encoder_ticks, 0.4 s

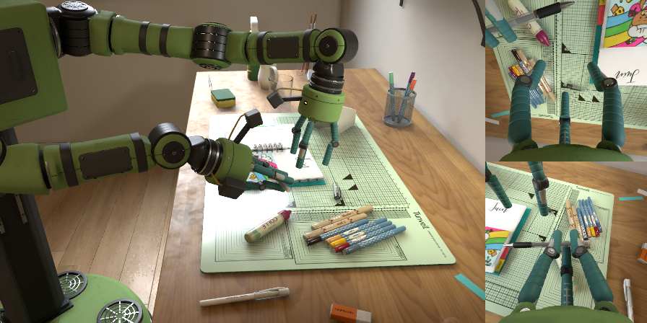R joints 67 -15 -76 52 -127 29 -28, 581 306 115, 45 77 -46, 83 -17 52, 15. L joints 78 42 -55 41 75 -105 71, 561 410 114, -7 -21 -98, -97 26 2, 70. Torso joints 630. Camera 998 -246 544, -60 63 -49, 73 68 -1
2806,1877,1184,2638,600,2376,1728,15,2932,2530,1423,2512,2905,850,2857,70,630

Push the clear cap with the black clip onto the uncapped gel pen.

2806,1877,1184,2638,600,2376,1728,0,2870,2549,1382,2519,2796,1049,2691,70,630
